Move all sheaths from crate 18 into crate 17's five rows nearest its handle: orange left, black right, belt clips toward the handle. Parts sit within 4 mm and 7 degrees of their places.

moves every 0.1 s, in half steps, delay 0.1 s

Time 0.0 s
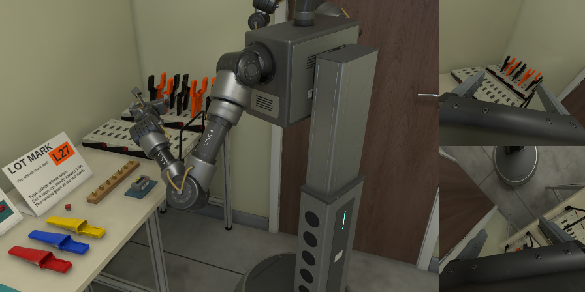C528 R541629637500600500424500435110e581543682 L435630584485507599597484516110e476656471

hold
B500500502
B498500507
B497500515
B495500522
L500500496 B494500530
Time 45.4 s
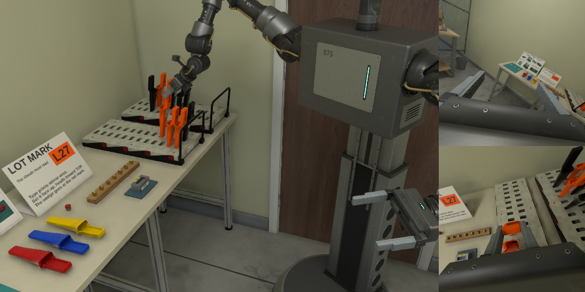C528 R443646633433568530540500591035e503539638 L573630404401507492491484598110e688656437

R494514491
hold
hold
hold
hold
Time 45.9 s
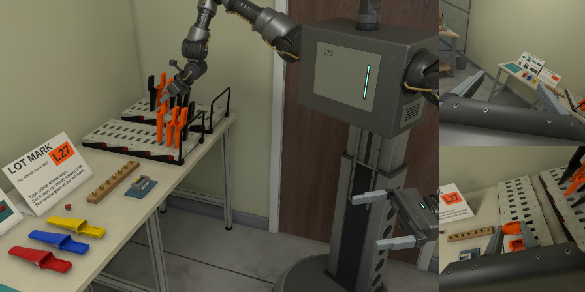C528 R441649630433568530540500592035e499542636 L573630404401507492491484598110e688656437

hold
R504506499499500498505
R507512497
R512518493
R514520492
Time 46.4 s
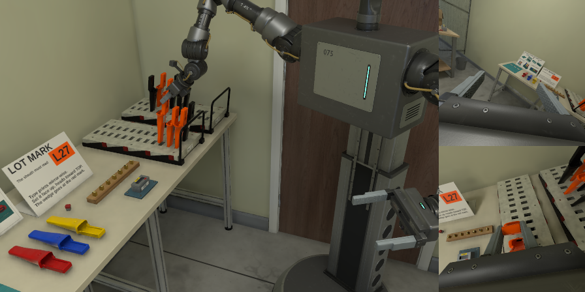C528 R442650630433569529540500591035e498544637 L573630404401507492491484598110e688656437

R509520496
R500518500
R493524503499500498500
R491530504
R491532504
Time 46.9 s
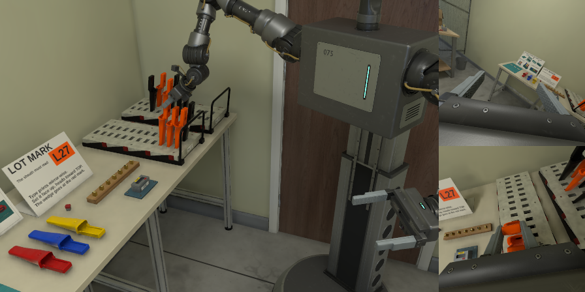C528 R443655629433569530540500592035e497548638 L573630404401507492491484598110e688656437

R495526504
R498516501
R500504500
hold
hold
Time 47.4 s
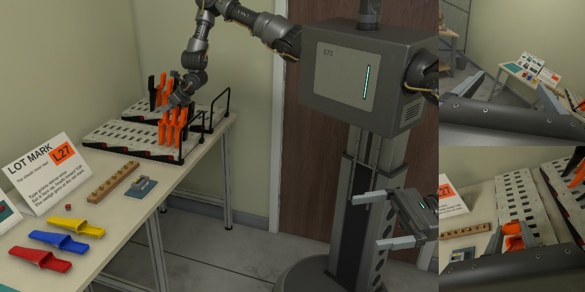C528 R442660630434569529540500591035e496553640 L573630404401507492491484598110e688656437

hold
R500500500500500500514
hold
R500500500
hold
hold
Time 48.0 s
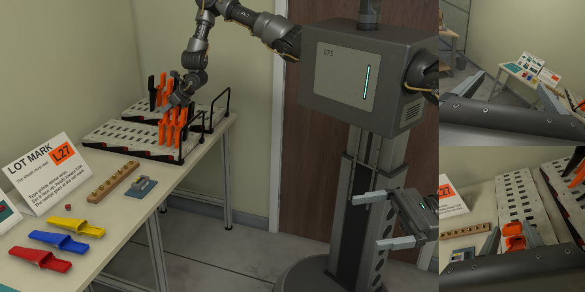C528 R442660630434569529540500592049e496553640 L573630404401507492491484598110e688656437

hold
R500488500
R500466500
R500444506e514444481
R500432517e527430487
R509440544500500500504e546436507
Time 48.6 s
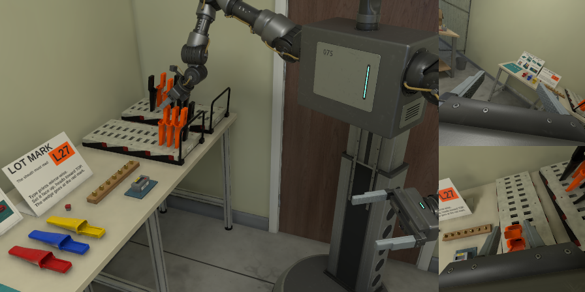C528 R442651631434569529540500592049e499544638 L573630404401507492491484598110e688656437

R519458579e562450531
R530480611501500502500
R533496629
R536504637
R536506638501500502500
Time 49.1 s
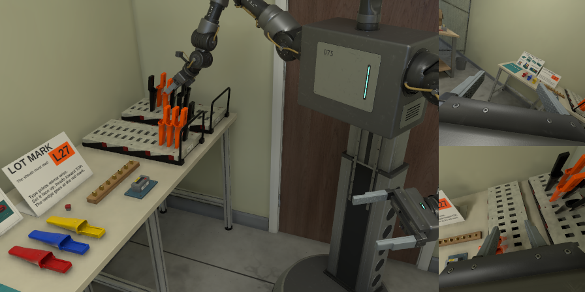C528 R447646653433568529540500592053e511537646 L573630404401507492491484598110e688656437

R538504638
R538504638e523514525
R537506636501500502500
R537508634
R531512619501502502500
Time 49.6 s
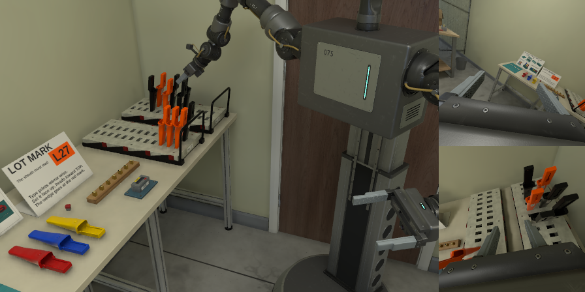C528 R456647690432567529540500592053e520541655 L573630404401507492491484598110e688656437

R521514601
R512520573
R501522545503500501500
R497518520
R499510507
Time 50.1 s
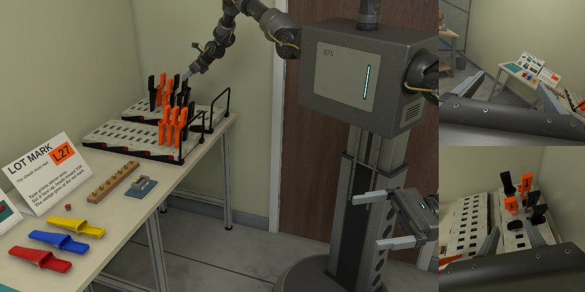C528 R459652707432567530540500592053e520550660 L573630404401507492491484598110e688656437

hold
hold
R500498500
R498502501
R493516505
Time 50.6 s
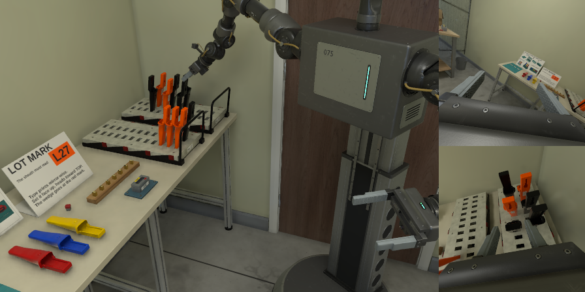C528 R459652707432566531540500591053e520551660 L573630404401507492491484598110e688656437

R488530507
R482538509
R481536507500500500460
R489524504500500500460
R496508501500500500460
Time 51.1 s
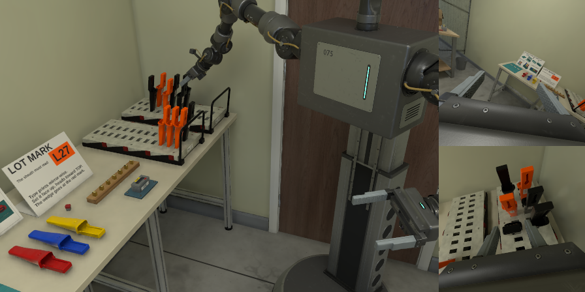C528 R455660709432567530540500592053e518558661 L573630404401507492491484598110e688656437

R502498499
hold
hold
hold
R500500500500500500460
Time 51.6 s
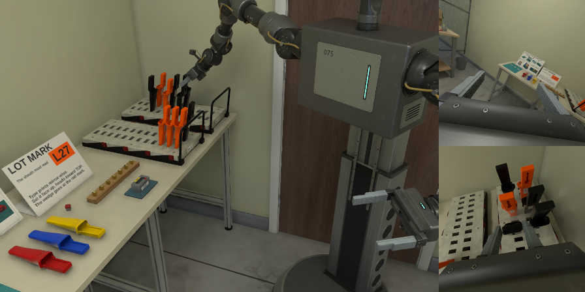C528 R455660709432566530540500592035e518558661 L573630404401507492491484598110e688656437

R500500500500500500490
R500500500500500500490
R500498500500500500490
R504482499
R507462497
R511444496
R511436489
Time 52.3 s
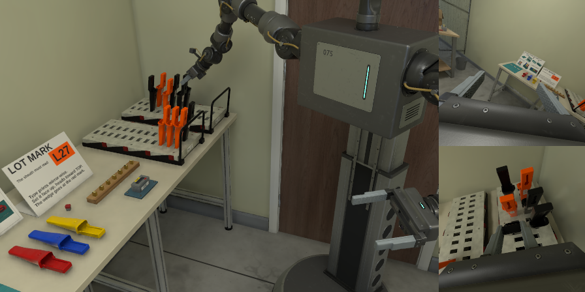C528 R456655708432567530540500591035e519553660 L572630404401507492491484598110e688656437

R510442470
R507456448
R502474415
R500488388
R499498369
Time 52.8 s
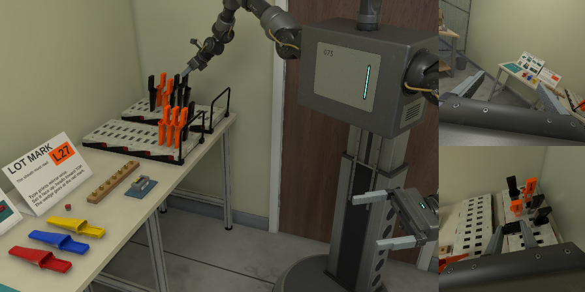C528 R458644696432566531541500591035e522539655 L573630404401507492491484598110e688656437

R499500364
R497500363497500499500
R498500367
R497500370e469486467
R497502376e459492463
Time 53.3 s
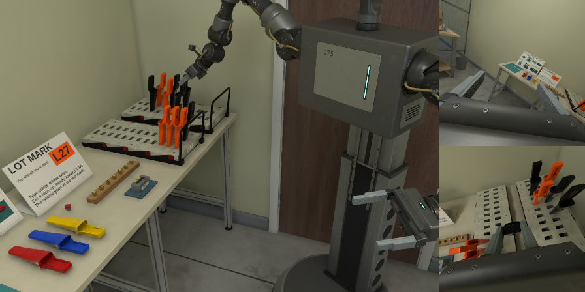C528 R458644663432567530541500591035e518533648 L573630404401507492491484598110e688656437

R497508396
R499514416
R498520447
R498522473
R499514492
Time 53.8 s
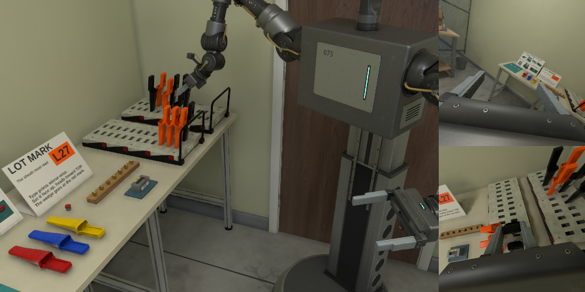C528 R458647642432567530541500591035e509536642 L573630404401507492491484598110e688656437

hold
hold
hold
R504506499500500500505
R507512497
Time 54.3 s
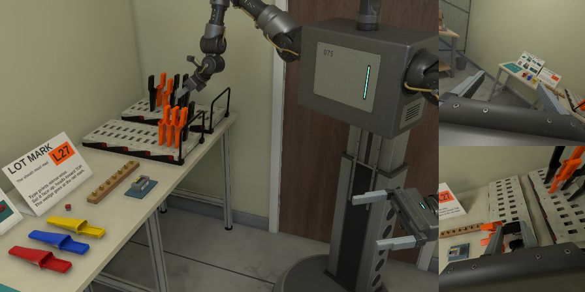C528 R458648642432567530541500591035e508537643 L573630404401507492491484598110e688656437

R513518495
R515520494
R509518496
R502518499
R494524502499500498500
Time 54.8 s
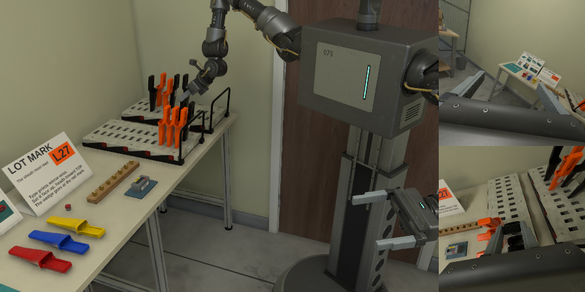C528 R460652641432567530541500591035e508541645 L573630404401507492491484598110e688656437

R491532504
R491532506
R493526505
R496514501
R500506500
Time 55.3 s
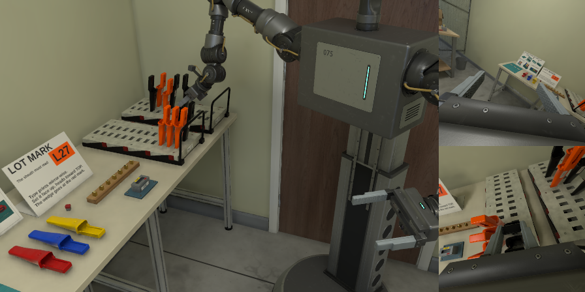C528 R458659642433568530541500591035e506548648 L573630404401507492491484598110e688656437

hold
R500500500
hold
R500500500500500500514
hold
